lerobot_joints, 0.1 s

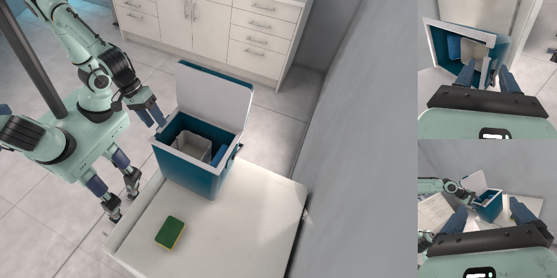R joints -4 -54 -23 126 41 61 104, 194 -252 446, 76 64 -13, 64 -77 -6, 94. L joints -111 31 -94 117 4 38 104, 372 51 255, 50 -1 -86, -86 2 -50, 55. Torso joints 340. Camera 761 -360 877, -26 55 -79, 89 45 3
{"right_j1.pos": -4.3, "right_j2.pos": -54.0, "right_j3.pos": -23.5, "right_j4.pos": 125.8, "right_j5.pos": 40.6, "right_j6.pos": 60.6, "right_j7.pos": 103.8, "right_grip.pos": 100, "left_j1.pos": -110.8, "left_j2.pos": 31.1, "left_j3.pos": -94.0, "left_j4.pos": 117.3, "left_j5.pos": 4.2, "left_j6.pos": 37.6, "left_j7.pos": 103.7, "left_grip.pos": 58, "t1.pos": 340.5}

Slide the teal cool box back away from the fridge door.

{"right_j1.pos": -4.3, "right_j2.pos": -54.0, "right_j3.pos": -23.5, "right_j4.pos": 125.8, "right_j5.pos": 40.6, "right_j6.pos": 60.6, "right_j7.pos": 103.8, "right_grip.pos": 100, "left_j1.pos": -105.5, "left_j2.pos": 31.5, "left_j3.pos": -89.3, "left_j4.pos": 118.8, "left_j5.pos": 5.2, "left_j6.pos": 33.6, "left_j7.pos": 103.0, "left_grip.pos": 58, "t1.pos": 340.5}
